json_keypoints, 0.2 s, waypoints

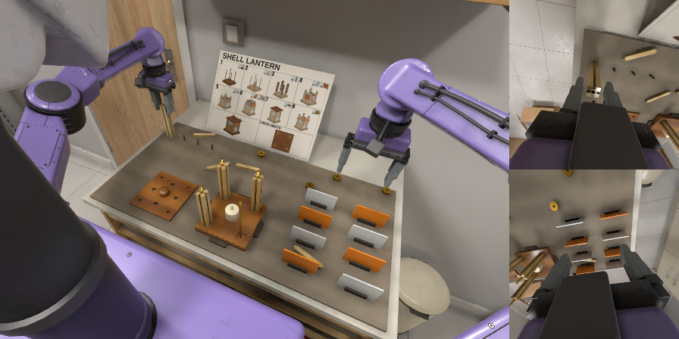R 515 -217 217, 0 0 -100, 0 -100 0, 94. L 635 447 134, 0 0 -100, -1 -100 0, 40. Base. Camera 39 -136 626, 65 26 -71, 40 -92 3
{"right": {"points": [515.1, -216.4, 336.7, 514.6, -159.5, 216.6, 514.8, -273.5, 216.8]}, "left": {"points": [635.6, 446.8, 254.4, 635.1, 416.9, 134.4, 635.8, 476.9, 134.5]}, "base": [0.0, 0.0, 0.000]}

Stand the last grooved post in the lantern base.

{"right": {"points": [515.0, -216.7, 336.6, 514.5, -159.9, 216.5, 514.8, -273.9, 216.7]}, "left": {"points": [635.8, 446.8, 253.8, 635.6, 437.0, 133.8, 635.8, 457.0, 133.8]}, "base": [0.1, 0.0, 0.000]}
